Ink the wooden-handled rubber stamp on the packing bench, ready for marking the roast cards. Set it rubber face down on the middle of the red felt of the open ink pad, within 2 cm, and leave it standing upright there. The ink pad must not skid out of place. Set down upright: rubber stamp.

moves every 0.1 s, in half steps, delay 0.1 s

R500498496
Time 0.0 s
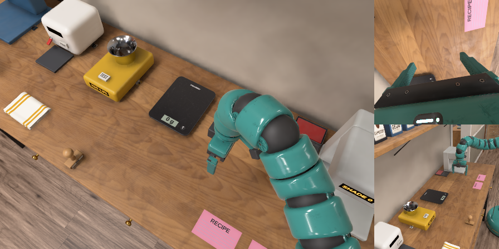C560 R525673326500600499447500415110e553615280

R496496498
R494496498502500502500
R484500495504502504500e504510500
R476502494506502504500e500516502
R466504495507502507500
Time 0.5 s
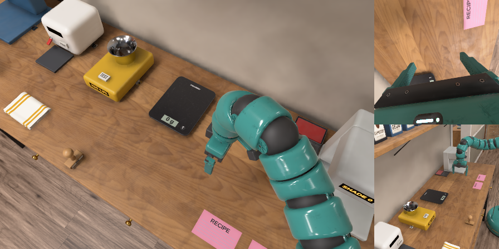C560 R521673326498600502446500416110e553617280

R458504496509504511500
R446502493509506513500
R437502491511506513500
R426504492515506515500
R420504495515506517500
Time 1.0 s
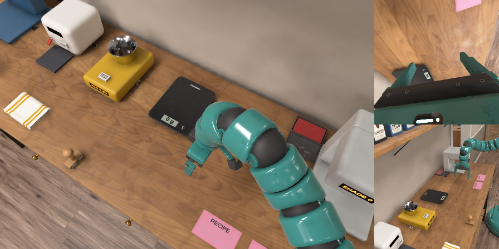C560 R506675325488599512442502419110e550621277

R414504497516508519500
R410504492518508520500
R408506492518508520500
R406508494520508522500
R402510494520508524500
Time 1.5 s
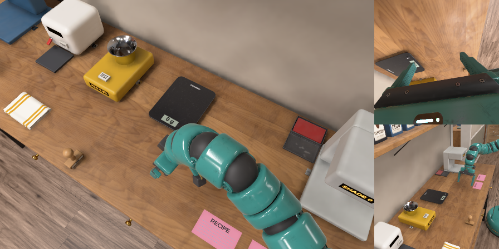C560 R482677325473592528435504424110e541628272

R399510489520508522500
R397508489522508522500
R398502491522510522500
R404498492520510522500
R408496490520508522500
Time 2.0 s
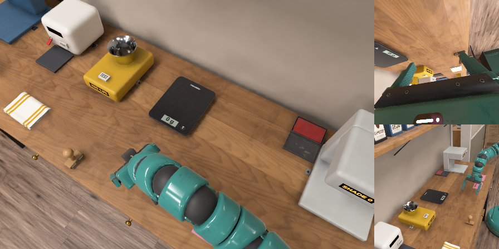C560 R455679323459579545429503430110e527635262

R412500491520508522500
R414502491518508520500
R420504491519508518500
R427500490517506515500
R438502493515506513500
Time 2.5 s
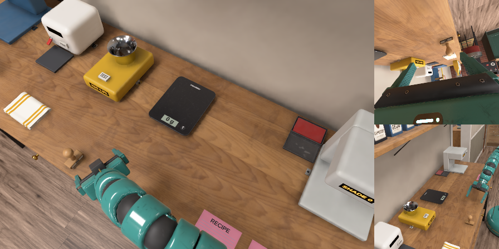C560 R433681321451564559424501435110e511640252

R446500495513506513500
R454500494511504511500e445488465
R464498495509504507500e448484470
R476498494508504505500
R484496497506502504500
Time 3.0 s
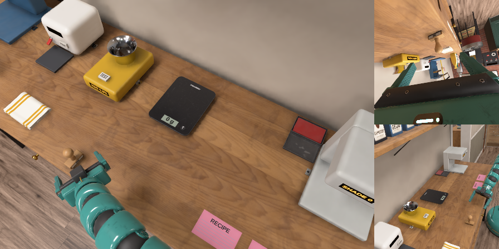C560 R421682321448555566421500438110e498638244

R494498499
R498496498
hold
hold
hold
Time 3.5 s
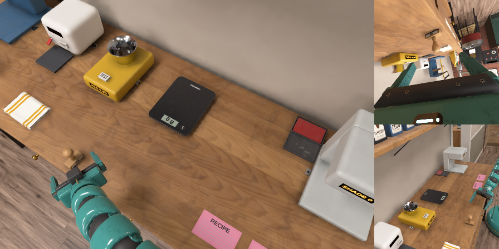C560 R420682321448553567421500438110e497638243

hold
hold
R502496496
hold
R502496496
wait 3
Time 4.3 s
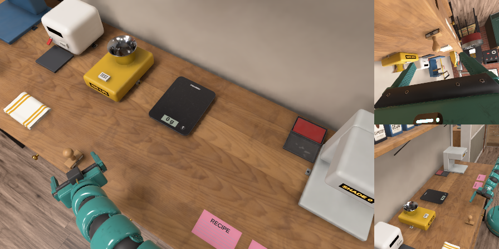C560 R420681321448553567421500438110e497638243

hold
Re500504502
Re502510504
Re504514504
R502496498e503514506
Re503516506
Re503518506
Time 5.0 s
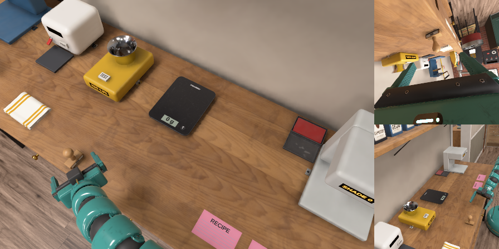C560 R421681321448553567421500438110e499642244

Re503522506
Re503524508
R500496498e503526510
Re501524510
Re501524508
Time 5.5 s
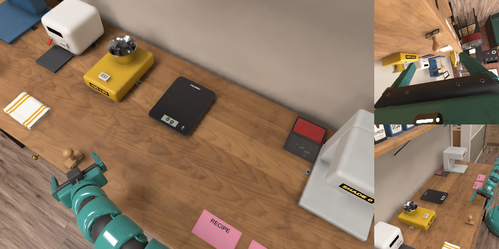C560 R420681320448553567421500439110e501648246

Re501524508
Re499524508
Re499524508
Re497524508
Re497522508
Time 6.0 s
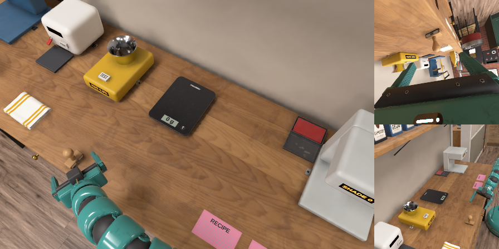C560 R420681320448553567421500438110e501655248

Re497522508
Re495520508
Re496518506
Re496516504
Re494518505
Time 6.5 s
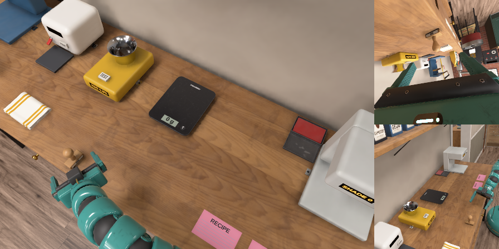C560 R420681320448553567421500438110e501660250

R500500498e492520505
Re494516503
Re494512501
Re496510502
Re496508502
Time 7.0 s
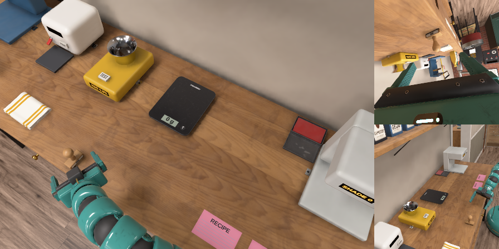C560 R420681320448553566421500438110e500664251

Re498506502
Re496506500
hold
hold
hold
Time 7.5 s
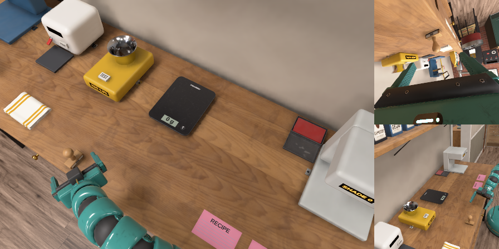C560 R420681320448553566421500438110e500665251

hold
R500500500500500500496
R498504504500500500491
R493508507
R487510511500500500487
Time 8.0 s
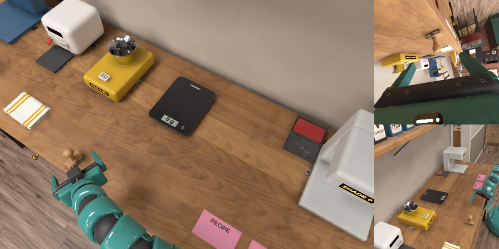C560 R419682322448553566421500438101e499665251

R485514517
R482518521500500500495
R480520524
R480520526500502500496
R476522528
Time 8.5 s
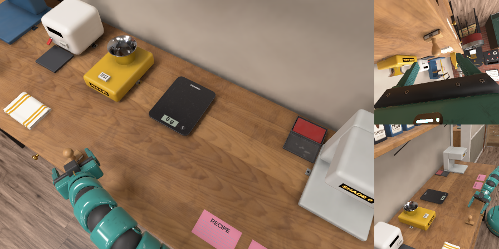C560 R414687329448554566421499439088e490662250

R475524530500500500496
R477524530
R480522528502500500495
R482522525
R484520521500500500496
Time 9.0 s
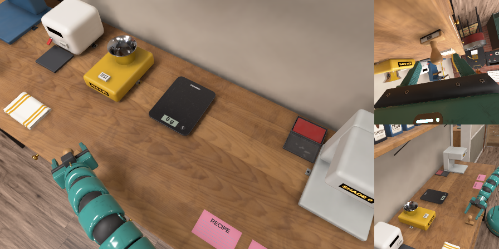C560 R408695338448553567421499439079e479653253

R485516517
R489512513500500500495
R493506509
R496502504
hold
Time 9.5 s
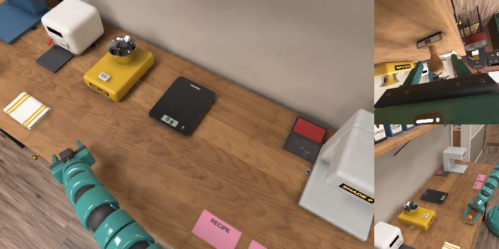C560 R404698341448553567421500439070e477652259

hold
hold
hold
hold
R502496494
hold
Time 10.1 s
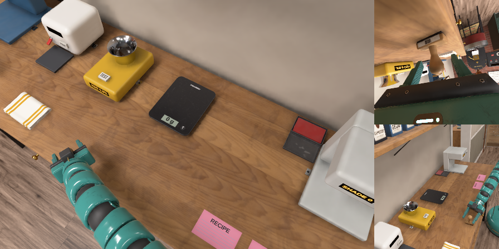C560 R404698342448553567421499439070e477652260

hold
hold
R504496496500500500494
hold
hold
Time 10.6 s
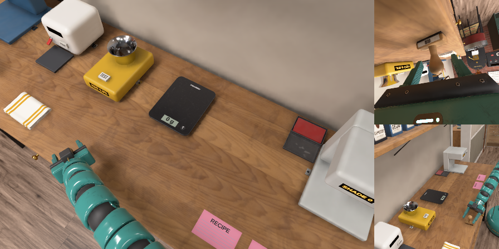C560 R404698341448553567421499439070e477652259

hold
R502498498500500500494
hold
R502496496500500500494
hold
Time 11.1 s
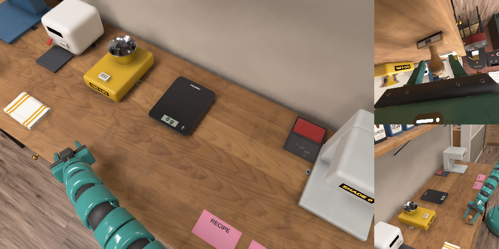C560 R404698341448553567421499439052e477652260

R502496494500500500494
hold
R502496496500500500494
hold
R502496496500500500494
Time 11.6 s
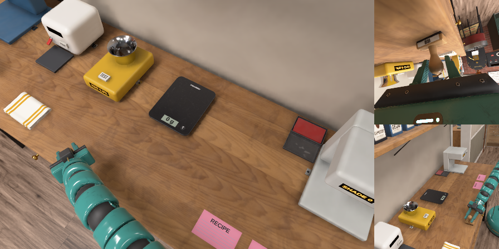C560 R404698341448553566421499439040e477651260

R502498496
R502498496502500500494
hold
R502498496500500500494
R502498496
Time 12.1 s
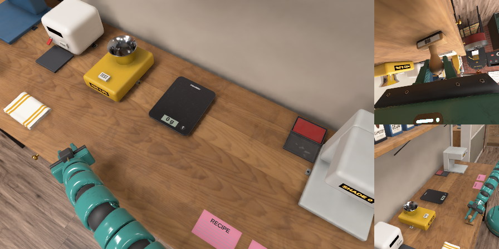C560 R404698341448553567421499439030e477652260

R502498496500500500494
hold
hold
R502494496e500494502
R502482496e500482502
R502466496e502470502
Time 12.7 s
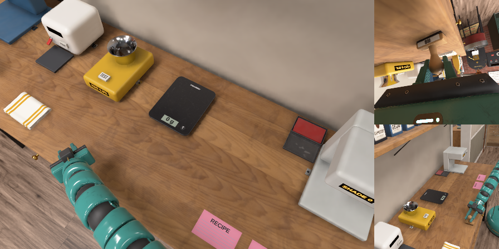C560 R404697342448553567421499439030e477650260

R502452494e500458502
R504442494e500450500
R502440494e500448500
R504446498e502452502
R504456496e502458504
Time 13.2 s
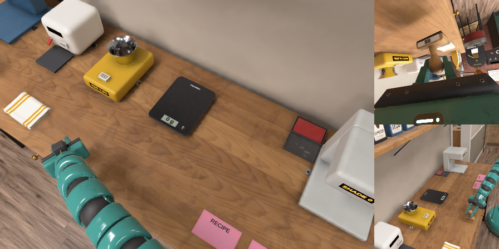C560 R404683341448553567421499439030e477637259

R504458496e502460504
R502452496e502456502
R502452496e500458504
R502456496e502460504
R502468496e503468506
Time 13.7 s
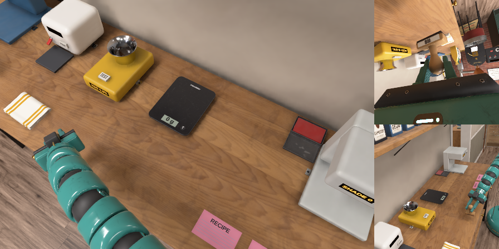C560 R404672341448553567421499439030e477626259

R504482496e504482504
R504494494500498500500e500494504
Re500500502
R500494496
hold
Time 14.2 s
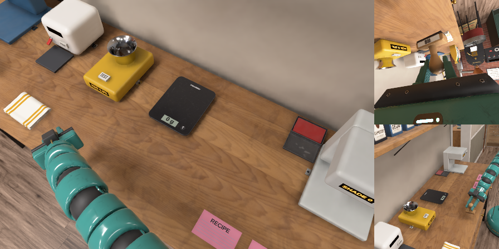C560 R404671341448553566421499438030e477624260

hold
R504494494
R506494495500502500500
R512494499500504500500
R520496504500506500500
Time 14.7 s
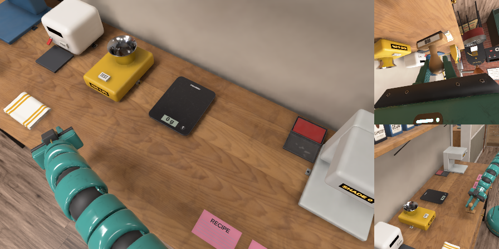C560 R405670342448554567421499439030e478625259

R526498504500508500500
R528498502502508500500
R532498505502510500500e511518493
R539500509502512500500e510514495
R543494510502514500500
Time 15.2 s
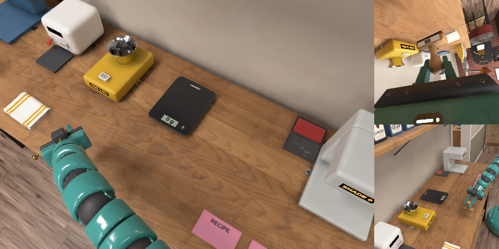C560 R413670344454553571416499446030e481631258

R551494510500516500500
R561500511500518500500
R565496512502518500500
R573502512500520498500
R575496514500522500500
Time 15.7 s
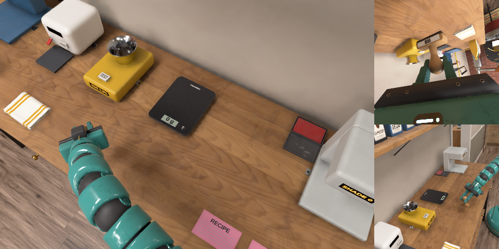C560 R428670347465553577409500459030e490639257

R581500513500524500500
R587500513500526500500
R591500512500526500500
R597500510500526500500
R601502511502528500500
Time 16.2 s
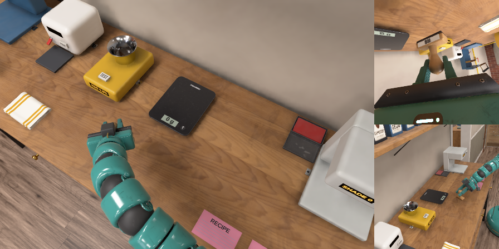C560 R451670351483553583402499480030e502646258

R609508513500530498500
R611502513500530500500
R615504512500530500500
R619502512500532500500
R619500512500532498500
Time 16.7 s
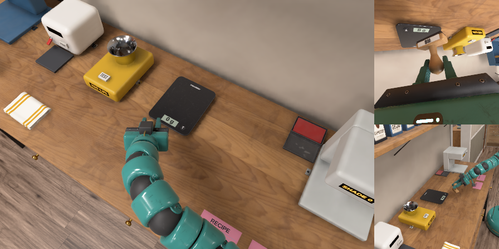C560 R480671354505553585400499506030e517650262

R622504510500534498500
R620502508500532500500
R622502504500532500500
R624502500500532500500
R623502498498534500500
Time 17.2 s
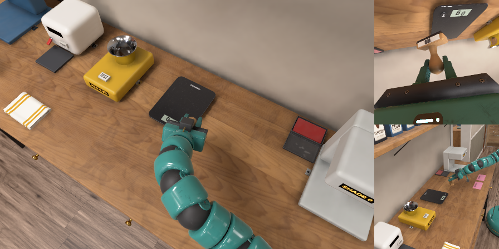C560 R512673356528553580406499534030e531653265

R614502500500532500500
R612504501500532500500
R612506503500532500500
R608504505500530500500
R602502503500528498500
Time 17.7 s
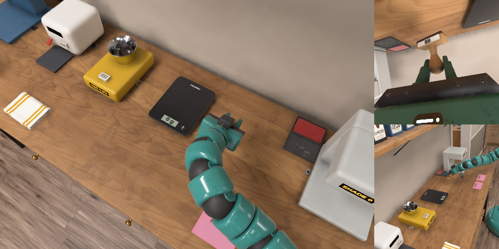C560 R541675357549553569419499559030e542653269

R596500500500528498500
R591502498500528500500
R585504497500526500500
R579504495500524500500
R571504494500524500500
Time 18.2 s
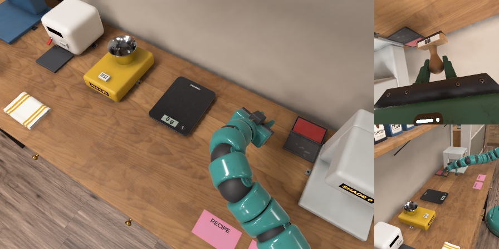C560 R565676357565553555436500577030e547651273

R567504496500522500500e499482514
R561504495500522500500e497486514
R557500495500520500500e499496516
R548500498500518500500e492498519
R544498502500516500500e486488521
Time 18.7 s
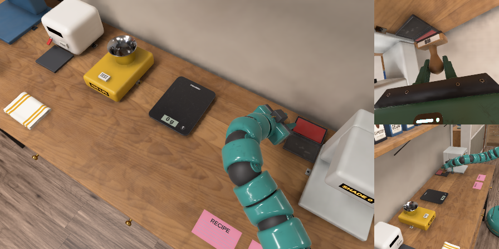C560 R581678357574553540452500588030e547649277

R536498503502514500500e483482517
R532500499500512500500
R528496498500510500500
R524500498500510500500
R518500498500508500500
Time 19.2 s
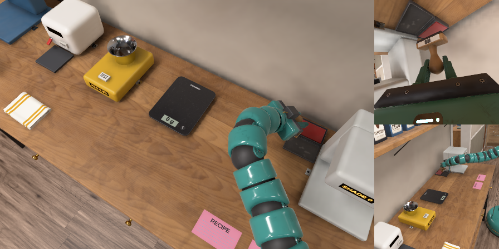C560 R590678358579553532463500593030e543645282

R512500497500506500500
R510498497
R506498497500502500500
R504498496
hold
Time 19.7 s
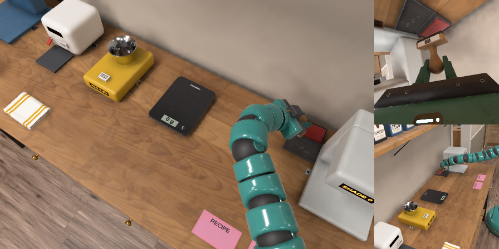C560 R592679358580553529466500594030e542643284

hold
R504498498
R508498501
R516500503
R522502506
R527506508
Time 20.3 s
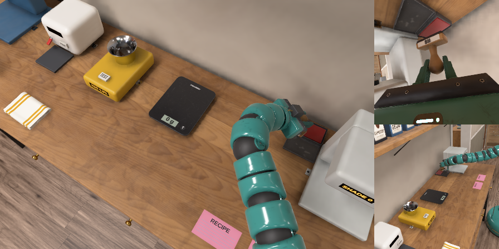C560 R595679359580553529466500594030e543642285

R529508508
R533510511
R535514513
R533514511
R531512511
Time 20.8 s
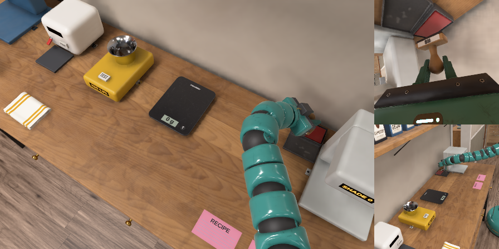C560 R603683363580553528466501594030e546641290

R527514510
R526516506
R522516504
R516516501
R514514501
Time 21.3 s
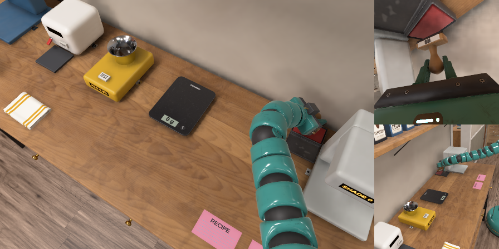C560 R610688366580553529466500594030e550643293

R512512499
R508510499
R506508497
R502504496
R502500496
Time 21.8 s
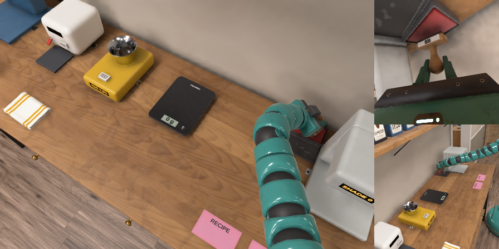C560 R612692367580553529466500594030e552644294

hold
hold
R500498496
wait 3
R500498496
R500500498
R502502498
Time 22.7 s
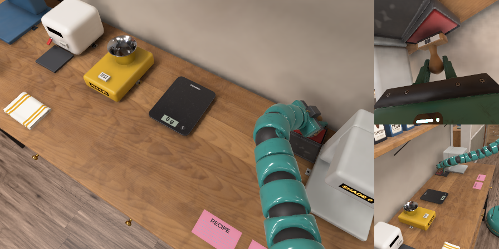C560 R612692367580553529466500594030e552644294

R502504496502500502500
R502506496
R502504496
R501504494
R501504494
